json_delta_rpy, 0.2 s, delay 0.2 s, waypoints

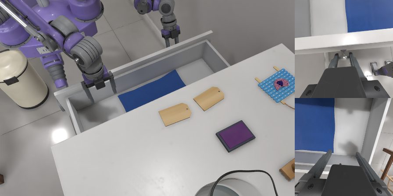R 408 71 706, 0 0 -100, 0 -100 0, 80. L 252 481 571, 38 0 -92, 0 -100 0, 34. Camera 908 40 1435, -48 20 -85, 44 90 -4

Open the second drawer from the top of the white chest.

{"left": {"position": {"x": 0.0, "y": 0.1, "z": 0.0}, "rotation": {"roll": -0.2, "pitch": 0.4, "yaw": 0.1}, "grip": 0.00}}
